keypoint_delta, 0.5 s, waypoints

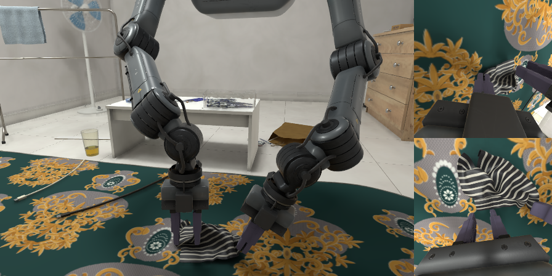R -47 378 522, 0 100 -9, 100 0 -1, 33. L 75 392 512, -45 89 6, -84 -45 31, 3. Base. Camera 584, 0 29 96, 100 1 0

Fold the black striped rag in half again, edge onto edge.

R509539495499500509499500501 L500500500496498502503502499
